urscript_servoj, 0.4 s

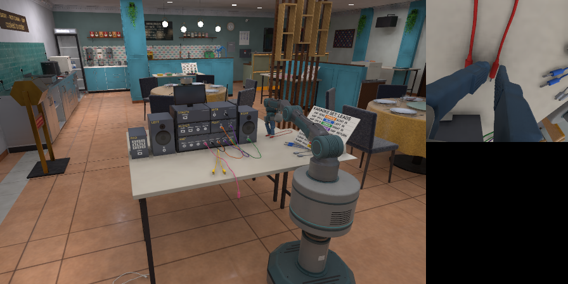R joints 1 73 24 -1 104 -111, 721 -11 833, -36 -1 -93, -87 -35 34, 14. Torso joints 65. Base. Camera -1085 863 1511, 91 -20 -36, -21 -98 -1
servoj([0.0097, 1.2699, 0.4192, -0.0164, 1.8143, -1.9426])
rq_move(214)
set_torso([0.065])
set_base([0.000, 0.000, 0.0000])

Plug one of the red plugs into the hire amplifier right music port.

servoj([0.0146, 1.2129, 0.5808, -0.0178, 1.7111, -1.9457])
rq_move(226)
set_base([0.000, 0.000, 0.0001])
